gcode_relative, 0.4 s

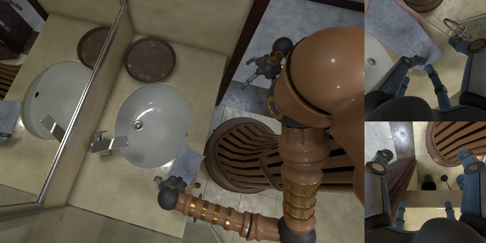R 323 -105 876, 0 0 -100, 0 100 0, 195, tips 0 -110 179, 109 0 179, 0 109 179, -109 0 179. L 47 581 858, 6 -10 -99, -86 -52 0, 155, tips 0 87 179, 12 0 179, 0 -87 179, -10 0 178. Camera 50 549 1955, 24 -14 -96, -49 -87 1

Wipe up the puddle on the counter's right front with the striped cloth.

T1 G91 G1 X0.0 Y0.6 Z0.1
T2 G91 G1 X-4.9 Y35.4 Z-0.9 A-0.5 B-0.5 C-5.2 S154.8
